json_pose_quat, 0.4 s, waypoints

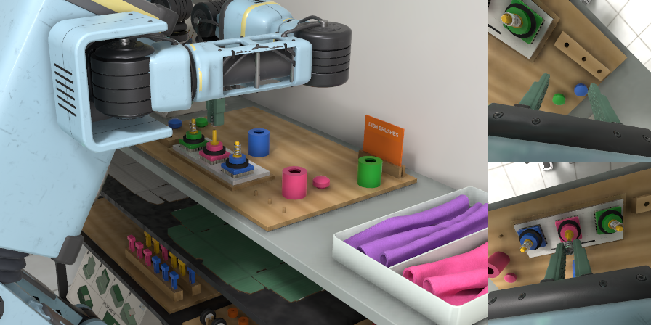R 383 3 118, 0 0 -100, 0 100 0, 14. L 400 202 108, 0 0 -100, -42 91 0, 63. Base. Camera -385 -1217 612, 52 76 -38, 82 -57 0
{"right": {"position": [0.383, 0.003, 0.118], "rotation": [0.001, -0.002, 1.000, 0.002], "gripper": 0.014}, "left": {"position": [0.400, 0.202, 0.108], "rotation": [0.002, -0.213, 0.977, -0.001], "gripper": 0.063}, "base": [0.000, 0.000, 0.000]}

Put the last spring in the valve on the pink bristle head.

{"right": {"position": [0.382, 0.003, 0.114], "rotation": [0.000, -0.002, 1.000, 0.002], "gripper": 0.009}}
